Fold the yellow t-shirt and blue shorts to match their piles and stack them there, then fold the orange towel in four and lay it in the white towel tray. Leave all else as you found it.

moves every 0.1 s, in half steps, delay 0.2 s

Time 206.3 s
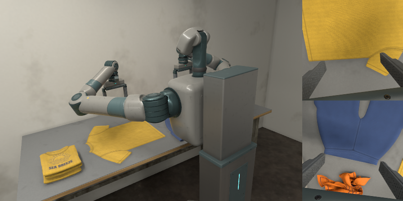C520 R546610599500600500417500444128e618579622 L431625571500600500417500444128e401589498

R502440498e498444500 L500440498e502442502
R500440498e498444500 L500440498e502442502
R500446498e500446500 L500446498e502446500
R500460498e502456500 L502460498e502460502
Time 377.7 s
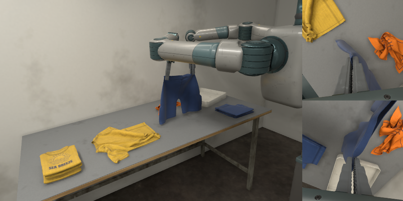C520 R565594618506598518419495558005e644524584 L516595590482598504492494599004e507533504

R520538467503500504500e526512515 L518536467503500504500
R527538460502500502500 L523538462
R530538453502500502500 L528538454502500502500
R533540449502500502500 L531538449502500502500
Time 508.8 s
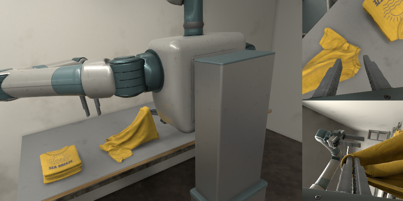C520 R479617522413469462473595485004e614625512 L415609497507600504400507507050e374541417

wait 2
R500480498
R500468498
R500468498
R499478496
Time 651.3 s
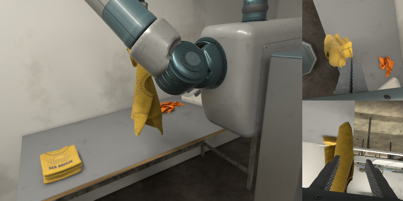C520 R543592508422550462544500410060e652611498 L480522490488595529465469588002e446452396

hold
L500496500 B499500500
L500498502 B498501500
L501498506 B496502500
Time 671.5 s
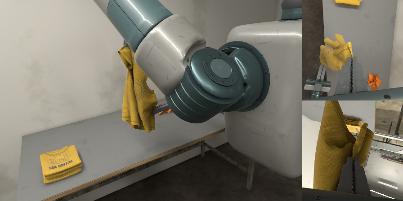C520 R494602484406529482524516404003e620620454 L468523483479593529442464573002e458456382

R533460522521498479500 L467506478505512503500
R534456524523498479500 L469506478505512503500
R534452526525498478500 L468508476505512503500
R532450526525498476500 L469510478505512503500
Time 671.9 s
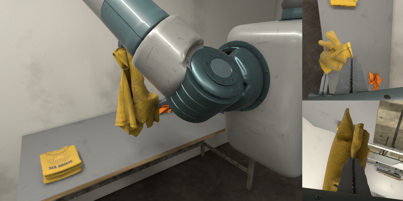C520 R499596489411543486527525407003e623613464 L463524480480592532448462576002e453458376

R532450524525498476500 L471512478504512501500
R532448524525498476500 L469512478504512501500
R532446524525498476500 L471514478504512501500
R529444522525498476500 L471514480506514503500
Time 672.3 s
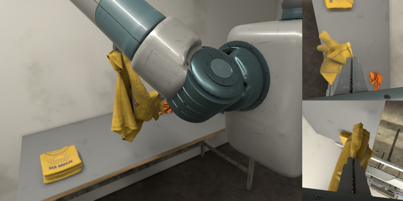C520 R504588493417556492532534412003e623602475 L457526477481591536454459579002e447461370

R529444522525498474500 L473514480506514503500
R529444520525498474500 L475516479506514503500
R527442520525498476500e474426548 L477518479505512503500
R525440521525498476500 L479520481505512503500e476520475
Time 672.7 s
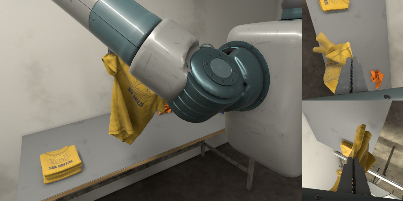C520 R509579497426567500538542418003e621590485 L452529474483590541461456581002e441464364

R523440519525498476500 L481520482505512503500e479520477
R521440519523498477500 L481520482504512501500e477520477
R519442518523498479500e483412539 L483520482504512501500
R516444516523498479500e493402539 L484520484504512501500
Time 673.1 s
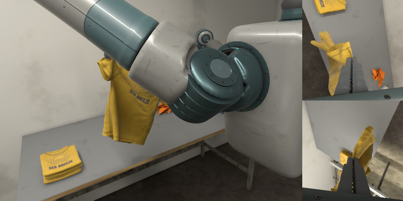C520 R512569501436576510545548425003e616577492 L449533471484588544467453582002e437467359

R518444516523498479500e505392540 L486522486505512503500
R516444514522500481500e503392534 L488522486505510503500
R516446514520500481500e502394528 L490520487505510503500
R514448512518498483500e501396522 L494520489504510501500
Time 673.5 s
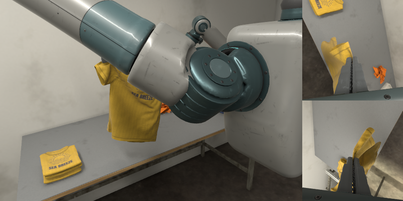C520 R515560504445581520552552432003e616560499 L446537469486587547473451583002e434471354

R512450513516498484500e502400518 L492520489504510501500
R510452511516498486500e504404514 L495520491504508501500
R507456509514498486500e503410510 L497518492504508501500
R507460507514500488500e501422506 L499514492502508502500
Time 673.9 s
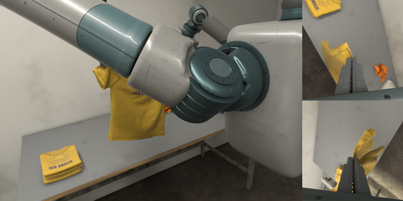C520 R516552506453584528558553437003e617543502 L444541467488586550478449583002e431475351

R507464505513500488500e496432503 L499512494502506502500
R506468503511500490500e496446501 L501510494502506502500
R505472503509500493500e494450499 L501508496
L501506496
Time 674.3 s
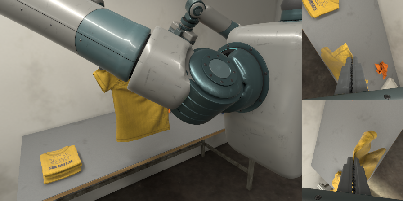C520 R517546508459585534561553442003e616530503 L443543466489585552482447583002e429477349

hold
hold
hold
hold
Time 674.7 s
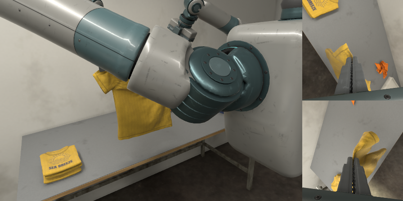C520 R517544508461585536562553443003e616526503 L443544466489585552483447583002e429477349

hold
R504496497
hold
R506498499
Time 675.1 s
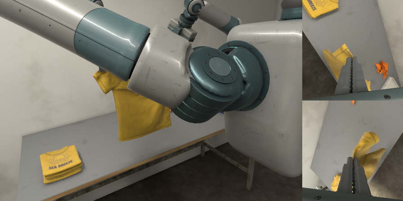C520 R517544508461585536562553443003e616526503 L443544466489585552483447583002e429477349

hold
L504498499
hold
hold
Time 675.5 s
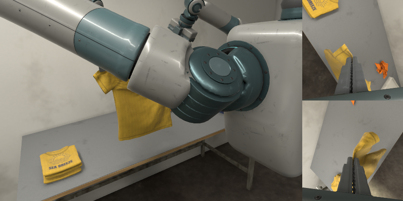C520 R517544508461585536562553443003e617526503 L443544466489585552483447583002e429477349

hold
hold
hold
hold
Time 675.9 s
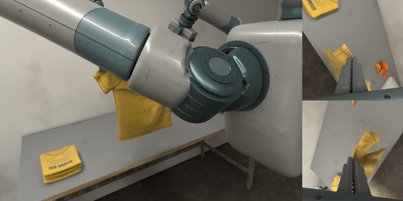C520 R517544508461585536562553443003e617526503 L443544466489585552483447583002e429477349

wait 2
B503501500
B510501500
R500498500 B517502500
B523503500
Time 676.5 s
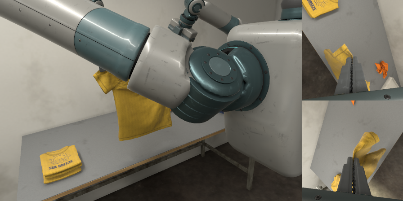C520 R517544508461584537562554443003e616526504 L443544467489585552483447583002e427477350

B529505499
B535505499
B540506499
B544506499
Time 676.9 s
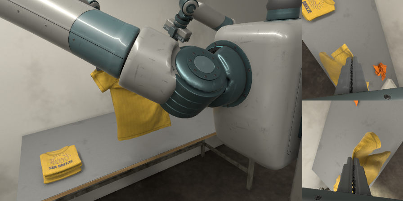C520 R510544518461585536562553443003e608526514 L436545476489585552483447583002e420477361

B547507499
B550507500
B551507499
B552507499
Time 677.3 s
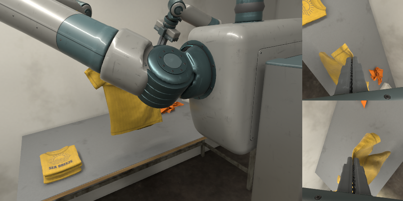C520 R498544534461584537562553443003e596526530 L424544492489585552483447583002e407477377

B551508499
B550507499
B548507499
B545506500
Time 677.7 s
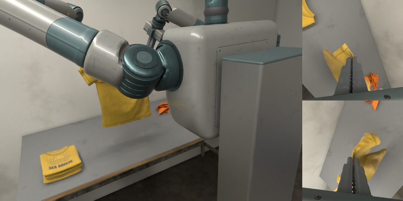C520 R484544552461585537562553442003e582526548 L410545511490585552483447583002e393477395

L504496497 B541506499
B536505499
B531505499
B525504500
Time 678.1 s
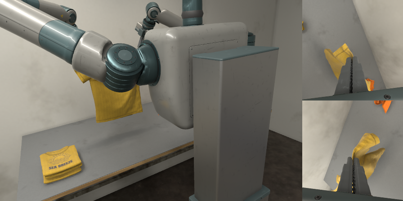C520 R473544568461585537562553442003e571526562 L398545526490585552484447583002e381477410

B518502500
B511501500
B505501500
hold
